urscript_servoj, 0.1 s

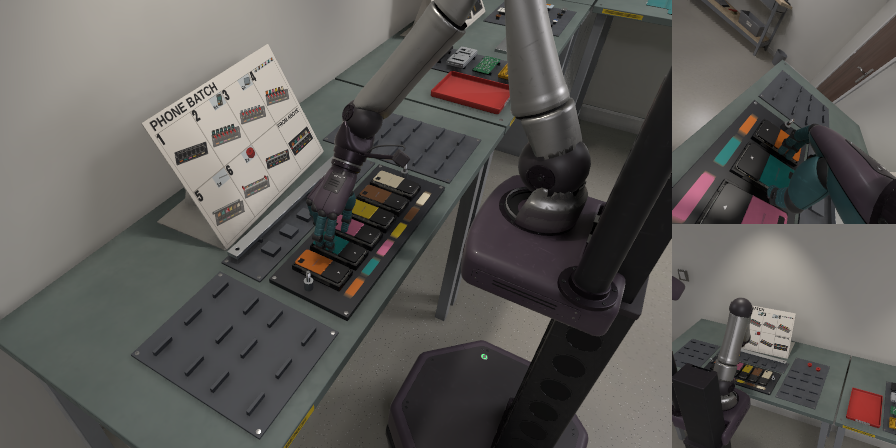R joints 9 29 23 120 49 35 -119, 392 184 42, 0 1 -100, 2 100 1, 46, tips 15 16 124, 23 77 125, 6 77 125, -10 41 59, -22 40 54. Torso joints 681. Camera 5 819 737, 39 -64 -67, -85 -52 0
servoj([0.1568, 0.5072, 0.4083, 2.0904, 0.8467, 0.6089, -2.0769])
rq_move(132)
set_thumb([0.015, 0.016, 0.124])
set_index([0.023, 0.077, 0.125])
set_middle([0.006, 0.077, 0.125])
set_ring([-0.010, 0.041, 0.059])
set_little([-0.022, 0.040, 0.054])
set_torso([0.681])

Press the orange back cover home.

servoj([0.1155, 0.4682, 0.4121, 2.0788, 0.8350, 0.6216, -2.0015])
rq_move(131)
set_thumb([0.015, 0.017, 0.124])
set_index([0.024, 0.077, 0.125])
set_middle([0.006, 0.078, 0.126])
set_ring([-0.010, 0.041, 0.062])
set_little([-0.022, 0.040, 0.056])
